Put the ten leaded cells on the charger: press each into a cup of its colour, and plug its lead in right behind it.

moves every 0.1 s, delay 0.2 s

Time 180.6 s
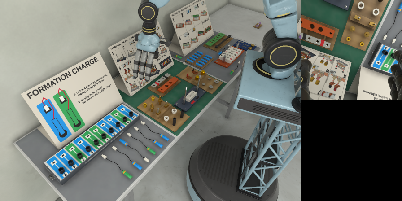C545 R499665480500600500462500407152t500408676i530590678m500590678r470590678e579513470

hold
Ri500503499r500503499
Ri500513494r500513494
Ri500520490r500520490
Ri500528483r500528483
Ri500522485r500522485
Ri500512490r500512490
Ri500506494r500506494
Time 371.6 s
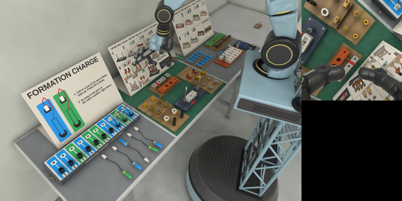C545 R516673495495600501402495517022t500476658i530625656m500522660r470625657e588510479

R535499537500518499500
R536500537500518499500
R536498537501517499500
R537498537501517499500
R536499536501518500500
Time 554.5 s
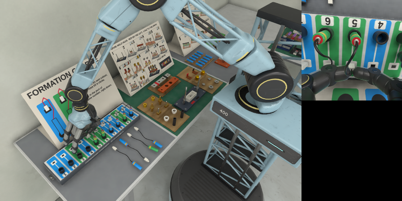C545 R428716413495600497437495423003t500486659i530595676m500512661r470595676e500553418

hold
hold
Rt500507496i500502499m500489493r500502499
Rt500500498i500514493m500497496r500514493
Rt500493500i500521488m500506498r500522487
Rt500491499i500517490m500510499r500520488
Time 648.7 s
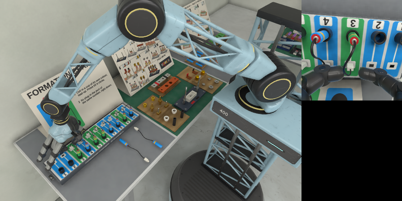C545 R413715395495600497436495423023t500475658i530624657m500522660r470625657e495561393

hold
R501493502500501499500t500497502
R501482504
R502467504499501499500
R506456502t500502499
R518458500
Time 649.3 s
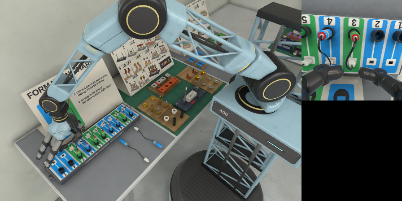C545 R413708396496600497435495424026t500473659i530624657m500522660r470625657e497557393

R531467498499500500500
R541479498t500502499
R546487499
R549494500
R550498501
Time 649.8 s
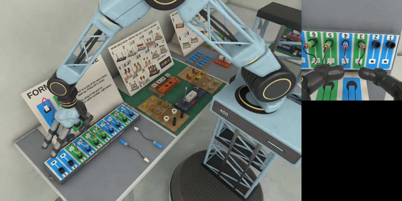C545 R430693396496600496435494424023t500475658i530624657m500522660r470625657e511539395

R552503505499500500500e521479505
R552507508497500501500e519482513
R549512511496500502500e514486524
R545518513496500503500e508492533
R539526514497500502500
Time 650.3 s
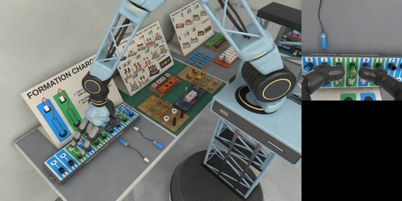C545 R457695398493599492435490424023t500476658i530624657m500522660r470625657e522528401

R532533514
R524541512499500500500
R517544510
R509536507
R505524503
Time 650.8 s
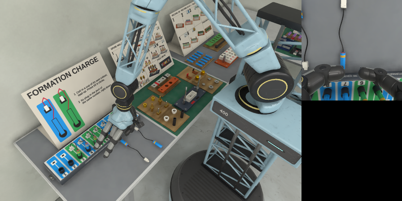C545 R472714405491599489436486425023t500476658i530624657m500522660r470625657e515535417

R502511500
R501503501
hold
R500500500
hold
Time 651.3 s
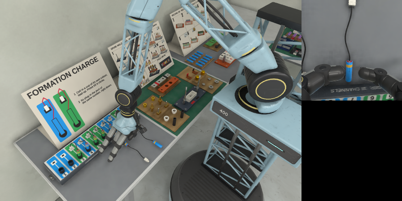C545 R474720406491599489436486425023t500476658i530624657m500522660r470625657e510540420

hold
R500504500t500503500m500498500
R499509499t500501499i500499502m500497499r500499501
R499511500t500501500i500501500m500499500r500500499
R499510500r500499500
R499507500t500502499i500497503m500497499r500498502
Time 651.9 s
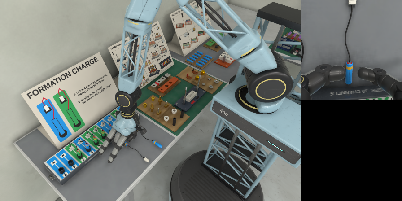C545 R473723406491599489436486425019t500477658i530625657m500520659r470624657e508543421

R499506499t500499500i500499500m500500501r500503497
R500505499t500502499i500499500m500497499r500503497
R500505499t500501501i500502498m500501501r500504496
Ri500503497r500505496
Ri500503497m500501501r500505496
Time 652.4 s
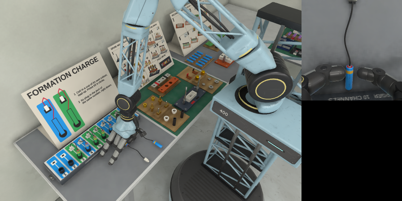C545 R473727405491599489436486425017t500478657i530620661m500518659r470620661e506546422

Ri500503497r500505496
Ri500503497r500501499
Rt500502500i500506495m500498500
Rt500505500m500495500
Rm500495500
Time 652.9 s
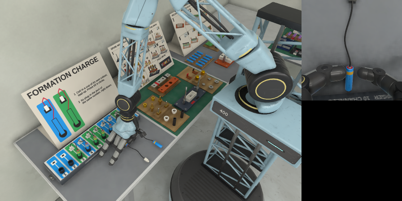C545 R473727405491599489436486425017t500479658i530619662m500519660r470624657e506546422

Rt500505500i500503497m500495500
Rt500504500m500495500
Rt500499500m500499500
Rt500500499i500501499m500497498r500498501
Rt500501498i500498502m500495497r500494505
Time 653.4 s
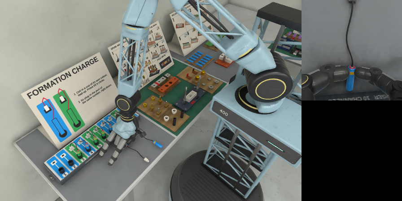C545 R473727405491599489436486425007t500483659i530622660m500514661r470624657e506546422

Rt500502498i500495504r500493506
Rt500503498i500493505m500495498r500492506
Ri500494505r500492506
Ri500497502r500492506
Rr500492505
